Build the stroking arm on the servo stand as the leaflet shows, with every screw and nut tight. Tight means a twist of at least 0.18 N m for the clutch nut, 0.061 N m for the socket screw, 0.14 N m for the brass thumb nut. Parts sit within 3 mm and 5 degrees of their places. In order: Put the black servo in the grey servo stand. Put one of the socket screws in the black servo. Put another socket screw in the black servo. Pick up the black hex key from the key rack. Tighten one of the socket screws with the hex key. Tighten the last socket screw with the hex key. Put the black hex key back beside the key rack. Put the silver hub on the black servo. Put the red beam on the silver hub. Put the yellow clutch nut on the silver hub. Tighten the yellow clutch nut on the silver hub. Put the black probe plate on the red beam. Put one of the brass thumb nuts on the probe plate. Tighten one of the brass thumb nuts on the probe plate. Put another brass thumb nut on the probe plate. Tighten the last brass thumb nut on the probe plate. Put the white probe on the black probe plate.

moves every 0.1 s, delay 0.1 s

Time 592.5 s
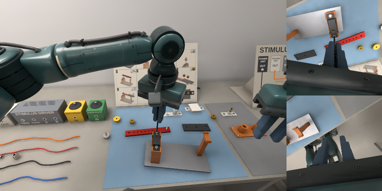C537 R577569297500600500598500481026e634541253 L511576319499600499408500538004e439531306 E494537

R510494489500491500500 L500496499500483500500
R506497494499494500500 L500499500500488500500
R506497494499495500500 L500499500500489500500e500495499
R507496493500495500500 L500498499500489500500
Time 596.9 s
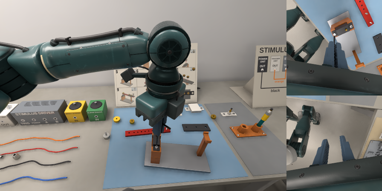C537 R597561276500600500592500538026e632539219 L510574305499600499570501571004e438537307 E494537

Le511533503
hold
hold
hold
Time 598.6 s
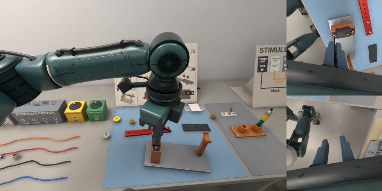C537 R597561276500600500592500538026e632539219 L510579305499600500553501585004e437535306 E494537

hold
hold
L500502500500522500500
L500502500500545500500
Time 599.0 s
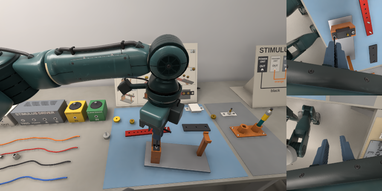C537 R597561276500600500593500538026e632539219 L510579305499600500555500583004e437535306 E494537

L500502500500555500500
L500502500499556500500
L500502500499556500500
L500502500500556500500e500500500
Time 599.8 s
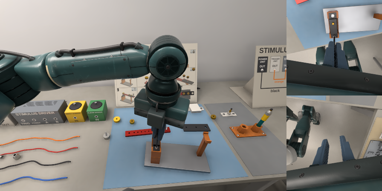C537 R597561276500600500592500538026e632539219 L510579305499600500582501442004e437537307 E494537

L500502501500556501500
L500502501500556501500
L500502500500556500500e500499500
L500502500500556500500e498492499
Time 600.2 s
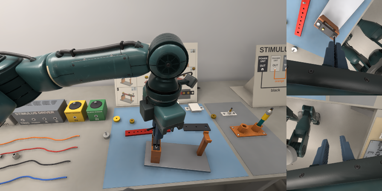C537 R597560276500600500593500538026e632539219 L510578306499600500514500401004e437536307 E494537

L500502500500555500500
L500502501500555500500
L500502501500556500500
L500502500500556500500
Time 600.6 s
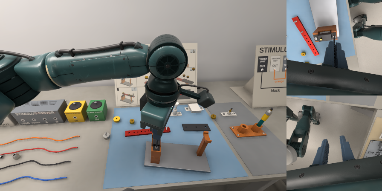C537 R597561276500600500592500538026e632539219 L510579306499600500438500421004e437537307 E494537

L500502500500556501500e501502500
L500502500500556501500e499491499
L500502500500556500500
L500502500500556500500e500498500
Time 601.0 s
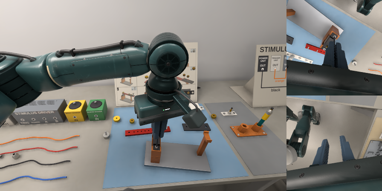C537 R597561276500600500593500538026e632539219 L510579306499600500400499491004e437536306 E494537

L500502500500555500500
L500502500500555501500
L500502500500555500500
L500502500499552500500
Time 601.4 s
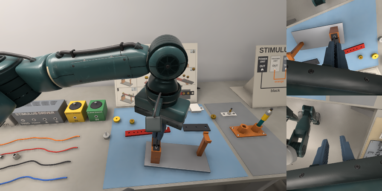C537 R597561276500600500592500538026e632539219 L510579306499600501425499566004e437538307 E494537

L500502500499533500500
L500502500500513500500
hold
hold
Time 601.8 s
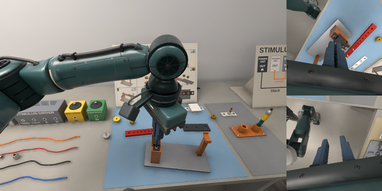C537 R597561276500600500593500538026e632539219 L510579306499600500457499590004e437539307 E494537

L500498500500497500500
L500495500500491500500e500490499
L500495500500474500500e497477497
L500497501500456500500e498479497
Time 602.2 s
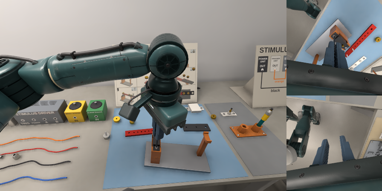C537 R597561276500600500593500538026e632539219 L510578305499600500448499586004e437534306 E494537

L500498501500447500500
L500499500500445500500
L500499500500445500500e499490498
L499499500500445500500
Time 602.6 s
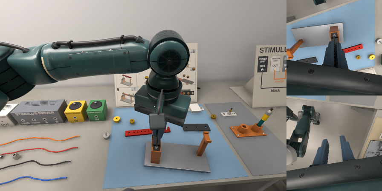C537 R597561276500600500593500538026e632539219 L510577306499600500403499525004e437530305 E494537

L500499500500446500500
L500499499500446500500e499491498
L500499500500445500500
L500499500500445500500
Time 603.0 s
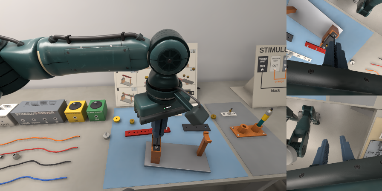C537 R597561276500600500592500538026e632539219 L510577306499600500410499457004e436527305 E494537

L500500500500445500500e500489497
L500500500500445500500
L499500500500445500500
L500499499500445500500
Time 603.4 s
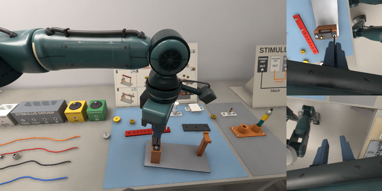C537 R597561276500600500592500538026e632539219 L510577306499600500478500402004e436522303 E494537

L500500500500446500500
L500500500500446500500
L500500500500445500500
L500500500501445500500
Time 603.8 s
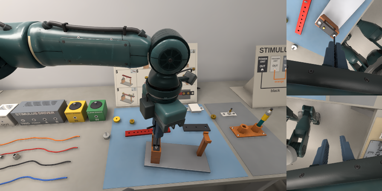C537 R597561276500600500592500538026e632539219 L510577306499600500546500411004e436519303 E494537

L501500499501445500500e501485494
L500501499500445500500
L500500500500445500500
L500500500500445499500e502485493
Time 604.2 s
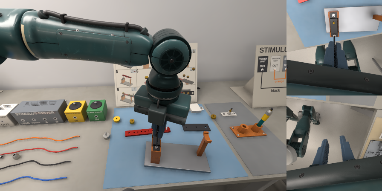C537 R597561276500600500593500538026e632539219 L510577305498600500598502482004e437513300 E494537

L500500500500445500500
L500500500500446500500
L501501501501446500500e505483491
L500501500501449500500e507478487
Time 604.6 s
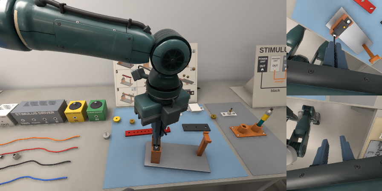C537 R597561276500600500593500538026e632539219 L510577305499600500581501558004e439506297 E494537

L500501500500467500500
L500501500
L499502500500498500500
L500501500
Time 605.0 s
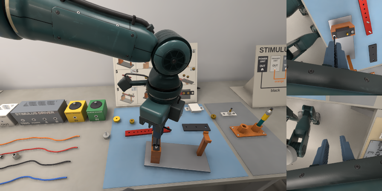C537 R597561276500600500593500538026e632539219 L510577306499600500553501585004e440502294 E494537

L500500500
hold
hold
L500501500
L500502500
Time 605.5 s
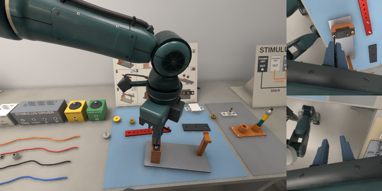C537 R597561276500600500592500538026e632539219 L510577306499600500553501585004e440502294 E494537

L500505500
L500506500
hold
hold
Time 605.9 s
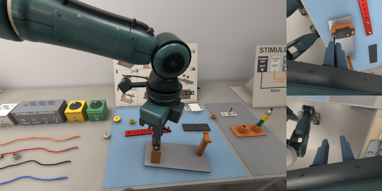C537 R597561276500600500592500538026e632539219 L510578306499600500553500585004e440503295 E494537

L500504500
L500502500
L500500500
L500498500
hold
L500498500
hold
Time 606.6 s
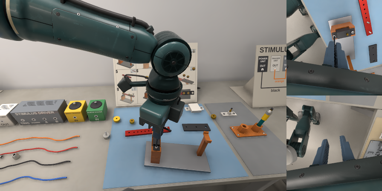C537 R597561276500600500593500538026e632539219 L510577305499600500553501585004e440502294 E494537

hold
L500501500
L500503500
L500505500
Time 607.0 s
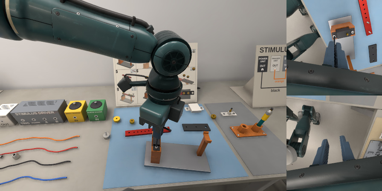C537 R597561276500600500592500538026e632539219 L510577306499600500553501585004e440502294 E494537

L500506500
hold
hold
hold
L500500500
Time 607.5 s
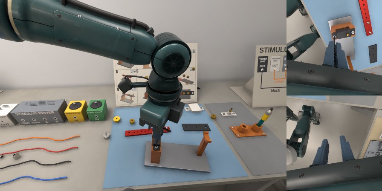C537 R597561276500600500592500538026e632539219 L510578306499600500553501585004e440503295 E494537

L500495500
L500490500
L500489500e500493496
L501493500
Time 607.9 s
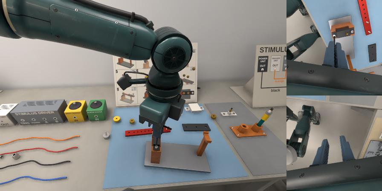C537 R597561276500600500593500538026e632539219 L510575305499600500553501585004e440501294 E494537

L501498500
hold
hold
L500503500500499499500
L500505500
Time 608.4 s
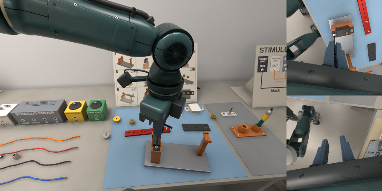C537 R597561276500600500592500538026e632539219 L510574305499600500553501585004e440501293 E494537

hold
hold
hold
L500503500
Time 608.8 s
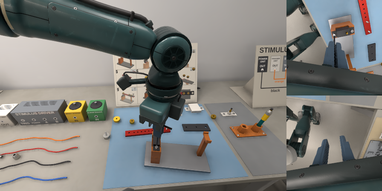C537 R597561276500600500592500538026e632539219 L510576305499600500552500585004e439501294 E494537

L500506500
hold
hold
L500500500
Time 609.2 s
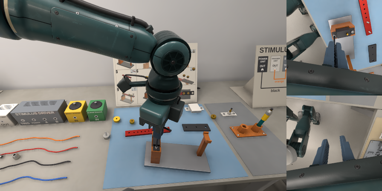C537 R597561276500600500593500538026e632539219 L510577305499600500552500585004e440502294 E494537

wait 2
L500501500
L500503500
L500505500
L500505500
L500504500
